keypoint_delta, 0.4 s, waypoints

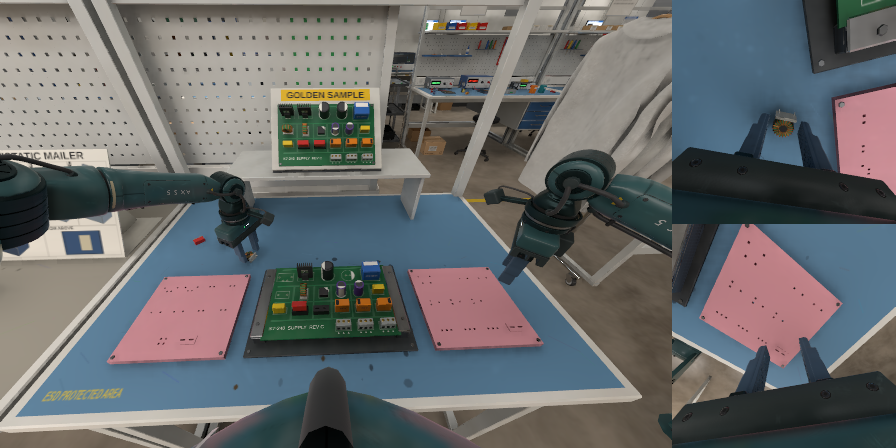R 349 356 295, 0 100 0, 62 0 79, 41. L -245 459 443, 0 100 0, -42 0 -91, 40. Base. Camera 479, 0 63 78, 100 0 0

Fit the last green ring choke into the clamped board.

R500501499 L500512500500500500500500500 B500500500
